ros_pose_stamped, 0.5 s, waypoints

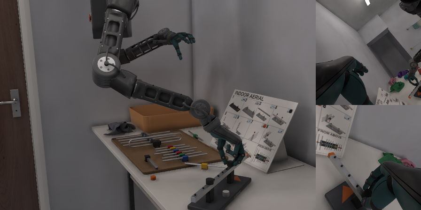R 369 -534 97, 1 -1 -100, 94 -35 1, 17, tips 14 31 124, 24 60 125, 7 64 126, -10 44 56. L 359 121 459, 25 -66 -71, -24 67 -70, 96, tips 15 12 123, 21 -106 124, 4 -106 125, -13 -107 122. Base. Camera -70 -1809 579, 14 97 -20, 99 -15 -4
right_pose: {position: {x: 0.3693, y: -0.5339, z: 0.0971}, orientation: {x: 0.822, y: 0.569, z: 0.000, w: 0.005}}
right_gripper: {position: 0.0165}
right_thumb: {thumb_x: 0.0145, thumb_y: 0.0306, thumb_z: 0.1242}
right_index: {index_x: 0.0238, index_y: 0.0603, index_z: 0.1252}
right_middle: {middle_x: 0.0065, middle_y: 0.0639, middle_z: 0.1258}
right_ring: {ring_x: -0.0099, ring_y: 0.0435, ring_z: 0.0557}
left_pose: {position: {x: 0.3587, y: 0.1212, z: 0.4592}, orientation: {x: -0.162, y: 0.911, z: -0.374, w: 0.068}}
left_gripper: {position: 0.0960}
left_thumb: {thumb_x: 0.0151, thumb_y: 0.0120, thumb_z: 0.1231}
left_index: {index_x: 0.0211, index_y: -0.1057, index_z: 0.1242}
left_middle: {middle_x: 0.0040, middle_y: -0.1062, middle_z: 0.1253}
left_ring: {ring_x: -0.0125, ring_y: -0.1069, ring_z: 0.1215}
base: {forward: 0.0000, left: 0.0000, turn_left: 0.000}

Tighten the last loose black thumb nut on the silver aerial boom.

right_pose: {position: {x: 0.3716, y: -0.5356, z: 0.0979}, orientation: {x: 0.991, y: 0.136, z: -0.001, w: 0.005}}
right_gripper: {position: 0.0017}
right_thumb: {thumb_x: 0.0160, thumb_y: 0.0457, thumb_z: 0.1197}
right_index: {index_x: 0.0227, index_y: 0.0556, index_z: 0.1236}
right_middle: {middle_x: 0.0061, middle_y: 0.0534, middle_z: 0.1213}
right_ring: {ring_x: -0.0099, ring_y: 0.0430, ring_z: 0.0560}
left_pose: {position: {x: 0.3588, y: 0.1215, z: 0.4590}, orientation: {x: -0.162, y: 0.911, z: -0.374, w: 0.068}}
base: {forward: 0.0000, left: 0.0001, turn_left: 0.000}
